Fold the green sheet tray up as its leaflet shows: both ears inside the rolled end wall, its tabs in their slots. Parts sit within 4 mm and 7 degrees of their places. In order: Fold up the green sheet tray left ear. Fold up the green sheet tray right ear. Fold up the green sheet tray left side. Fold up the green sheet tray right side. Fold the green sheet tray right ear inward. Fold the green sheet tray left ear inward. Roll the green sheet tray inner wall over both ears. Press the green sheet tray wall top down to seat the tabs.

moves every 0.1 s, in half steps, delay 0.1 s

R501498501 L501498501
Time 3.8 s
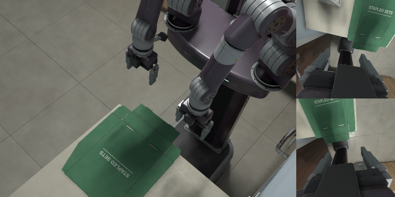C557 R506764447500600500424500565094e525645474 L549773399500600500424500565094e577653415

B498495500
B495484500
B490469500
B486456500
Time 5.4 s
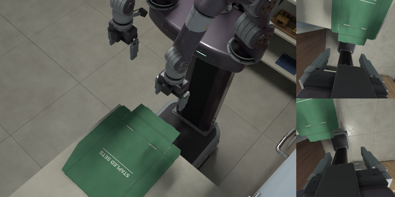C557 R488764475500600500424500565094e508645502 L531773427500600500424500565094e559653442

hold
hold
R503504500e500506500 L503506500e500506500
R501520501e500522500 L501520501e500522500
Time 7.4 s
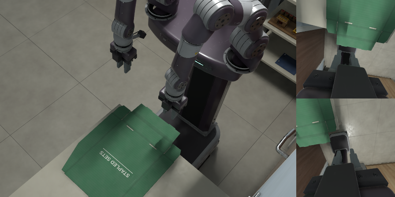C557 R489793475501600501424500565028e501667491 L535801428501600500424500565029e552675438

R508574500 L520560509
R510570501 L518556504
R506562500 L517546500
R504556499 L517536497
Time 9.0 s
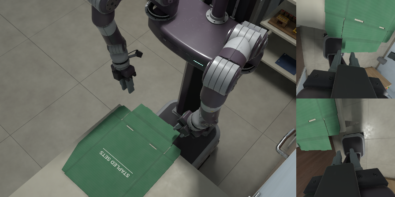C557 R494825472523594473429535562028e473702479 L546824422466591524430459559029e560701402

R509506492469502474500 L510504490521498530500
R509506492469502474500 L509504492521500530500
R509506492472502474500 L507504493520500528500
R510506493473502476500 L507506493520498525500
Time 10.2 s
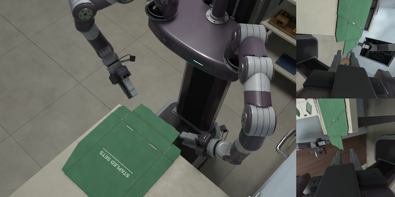C557 R500830466555548431463588531028e452734501 L550828417427546551465411530029e592731384

R507504493480506480500 L504506496516498518500
R508504494482506482500 L504506496516498518500
R507504493483506483500 L503506497516498518500
R506504492483506483500 L503506497514498517500
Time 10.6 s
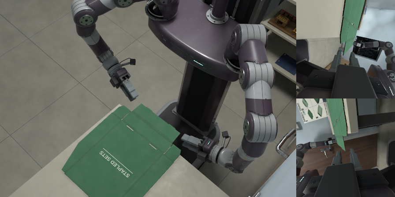C557 R501831465558530424477595520028e452746505 L551830416421530554477404519029e597743385

R506504492483506483500 L501506499514498517500
R506504494484506484500 L501506499513496518500
R506504494484504484500 L501506499513496518500
R506502494484504484500 L501506499513498516500
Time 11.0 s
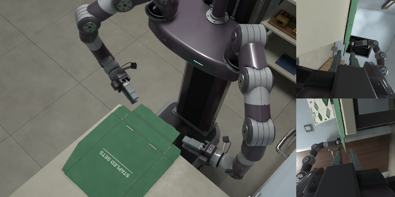C557 R502832462558512419491599508028e455758507 L551831415418512555491401508029e600756388

R506502494486506486500 L501508499513498513500
R506502494487506487500 L501506499510498513500
L501504499507498510500
R501498499497502497500
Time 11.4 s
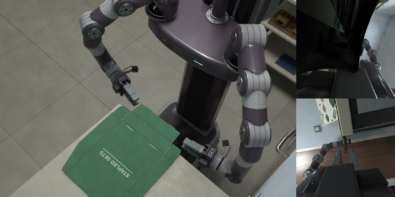C557 R503833461556500417500600500028e458766507 L551833414417500555500400500029e600765391

L500498503
L500498503
R500500503
hold
hold
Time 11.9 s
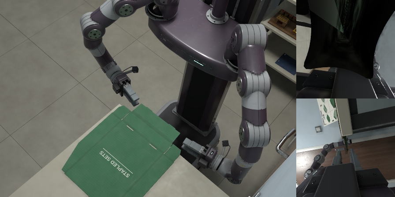C557 R503833461555500417500600500028e458766507 L551833414416500555500400500029e600765391

L501496504
hold
L501498501
hold
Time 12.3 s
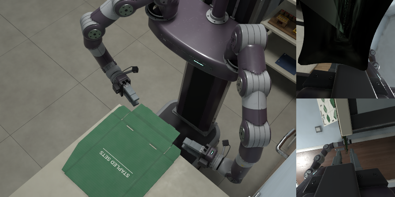C557 R503833461555500417500600500028e458766507 L551833415416500555500400500029e600765391

hold
R506498494
R511498486
R517500480
R517502477
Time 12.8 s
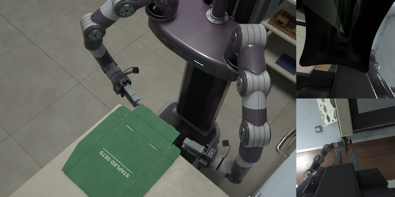C557 R504833459555500417500600500028e459766503 L551833415416500555500400500029e600765391

R518502476
R518500476
R517498480
R513498484
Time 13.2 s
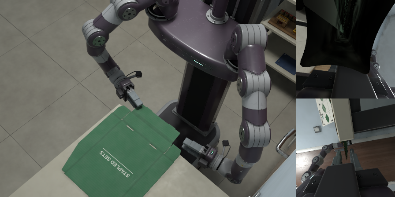C557 R508833454556500417500600500028e462766496 L551833415416500555500400500029e600765391

R509500492
hold
hold
hold
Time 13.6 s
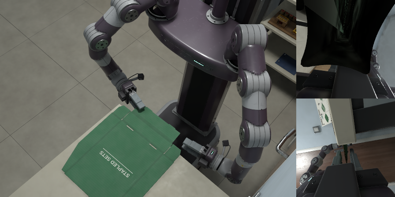C557 R509833452555500417500600500028e463767494 L551833415416500555500400500029e600765391

hold
hold
R500496503
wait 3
R500498503500500500496
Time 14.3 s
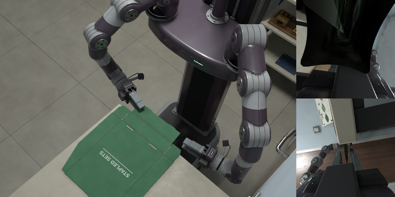C557 R509833452555500417500600500028e463766494 L551833415416500555500400500029e600765391

hold
R501498501500500500496
hold
R501500501500500500496
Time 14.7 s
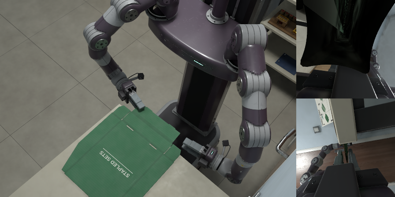C557 R509833452555500417500600500020e463766494 L551833415416500555500400500029e600765391

hold
R500498503500500500496
hold
R500498503500500500497
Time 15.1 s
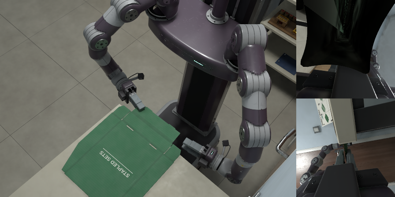C557 R509833452555500417500600500012e463766494 L551833415416500555500400500029e600765391

hold
R501500501500500500497
hold
hold
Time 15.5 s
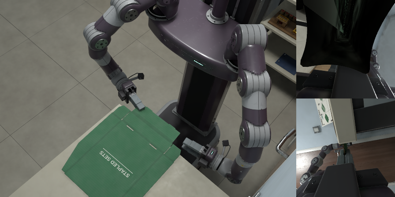C557 R509833452555500417500600500007e463766494 L551833415416500555500400500029e600765391

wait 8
R500498506
R501498510
R504498516
R507498521
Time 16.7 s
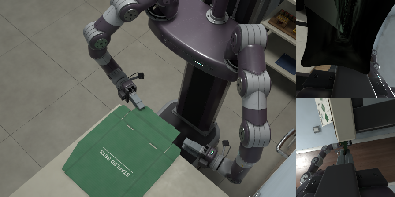C557 R510833454555500417500600500007e462767496 L551833415416500555500400500029e600765391

R507498527
R507498530
R508500531
R508500531
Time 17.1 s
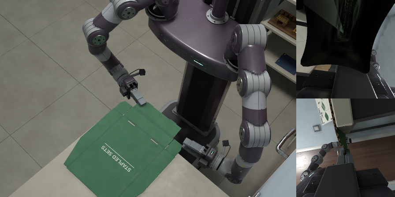C557 R511833458555500417500600500007e461767500 L551833415416500555500400500029e600765391

R508498531
R507498530
R506498528
R507498524
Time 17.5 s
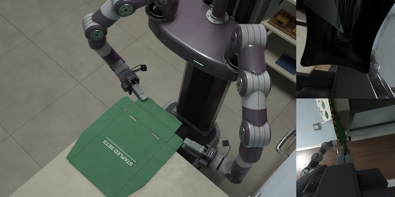C557 R512833465555500417500600500007e459768508 L551833415416500555500400500029e600765391

R506498520
R504500513
R503500508
hold
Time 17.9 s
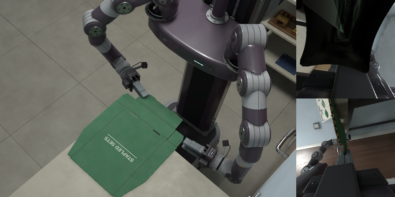C557 R513833468555500417500600500007e459768513 L551833415416500555500400500029e600765391

hold
hold
R501498501500500500517 L499498504
R499498501 L494498506
R492498506499498501500 L493498507
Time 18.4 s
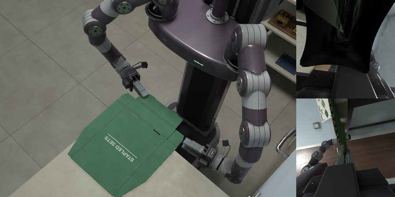C557 R513833468555500417500600500024e459768514 L551833415416500555500400500029e600765391

R482500513499496501500 L492500506
R472500514500496500500 L490500507
R466498514500496500500 L489500508
R462500510500494500500 L487500510
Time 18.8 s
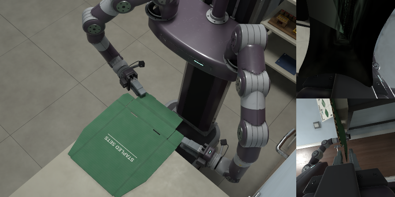C557 R510833470557500418500600500024e457767516 L549833416416500555500400500029e598765391

R463500506500494500500 L487498510
R465500499499494499500 L486498508
R466498491499494499500 L487498507
R469498486500494500500 L487500507
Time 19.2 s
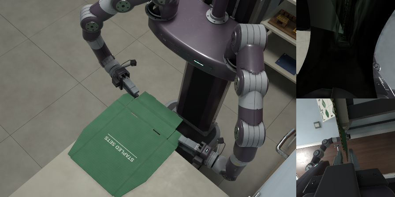C557 R501833471561500420500600500024e456766516 L546833418417500555500400500029e595765391

R472496483500494500500 L489498508
R473498482500496500500 L491498508
R475498480500496500500 L492498506
R479498479 L493500504
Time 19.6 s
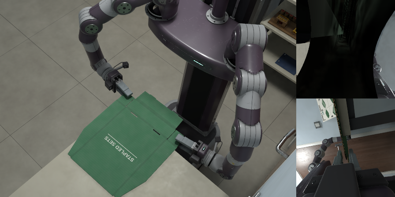C557 R495833467564500423500600500024e455765512 L544833419416500555500400500029e593765391

R484496482499498501500 L496500504
R492498489 L499500504
hold
hold
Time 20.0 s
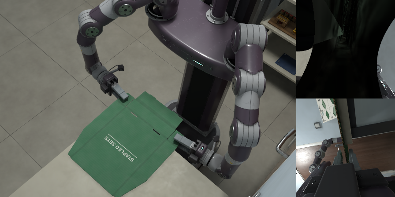C557 R492833463565500424500600500024e456764509 L542833419416500555500400500029e592765391

hold
R501500501500500500493 L500500500500500500493
R503502503
R503502503500500500493 L500500500500500500493
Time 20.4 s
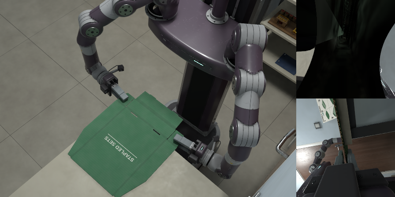C557 R492833463565500424500600500017e456765509 L542833419416500555500400500022e592765392

hold
R501498501500500500497 L501500501500500500494
hold
L501500501500500500497
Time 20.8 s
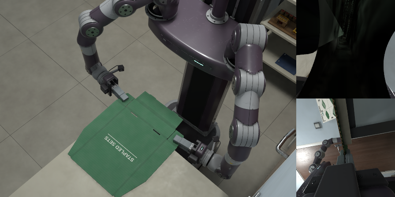C557 R492833464565500424500600500007e456765509 L542833419416500555500400500008e592765392

hold
R501498501500500500497
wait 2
R500498500506500506500 L501498501494500494500
R500496500510500513500 L501496501489500486500
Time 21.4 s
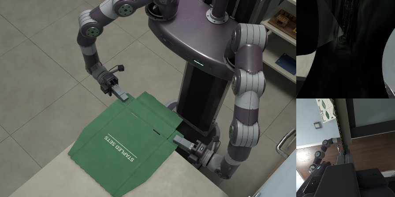C557 R492833464565500424500600500007e456765509 L542833419416500555500400500007e592765392

R500494500516500518500 L501494501484500482500
R501494501518500521500 L500494503482500479500
R501494501520500523500 L500494503480500477500
R503492500523500525500 L499492504477502475500
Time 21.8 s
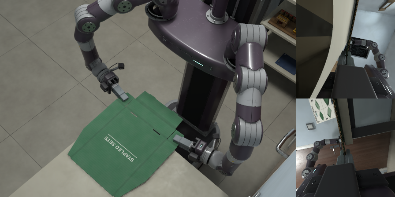C557 R492833463564515425489599510007e453755508 L542833419417515554489401510007e591756388

R504492499524500527500 L497492503476502473500
R506492497525498528500 L497492506475502472500
R506492497525498528500 L497492506476502470500
R507492496525498528500 L496492507476502470500
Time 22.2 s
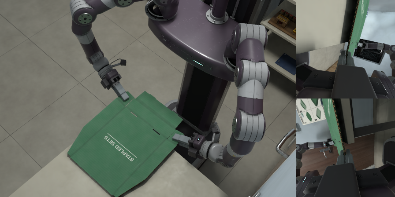C557 R492831463558541430469591528007e451737502 L542831419423542548468409528007e586737385

R507494496525498528500 L496494507475502472500
R507496496524498527500 L494494508476502473500
R508496494521498524500 L494494508479502476500
R508496494520496523500 L494496508480504477500
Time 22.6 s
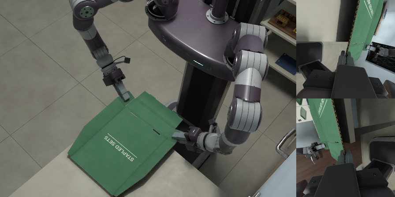C557 R492830463548561437454579541007e454727496 L541830420432561540453421540007e580726387

R508496497517496520500 L496496507483504480500
R508496497513496516500 L496496507487504484500
R506498497508498509500 L497498506492502491500
R506500497
